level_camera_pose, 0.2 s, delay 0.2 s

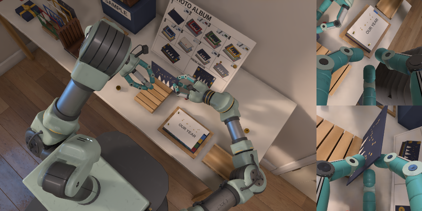R 108 908 530, -70 38 60, 65 0 76, 14, tips 0 -15 147, 13 8 146, -13 8 146. L -17 767 442, 66 67 -34, 26 -63 -73, 19, tips 0 18 147, 15 -9 147, -15 -9 147. Base. Camera 1802, 2 91 42, 100 -2 0
R527727383430538560565500576014t500500500i500500500m500500500 L496692361566567466526437427019t500500500i500500500m500500500 B500500500

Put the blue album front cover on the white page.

R527727383430538560565500576013t500503500i498499500m502499500 L496692361566567466526437427020
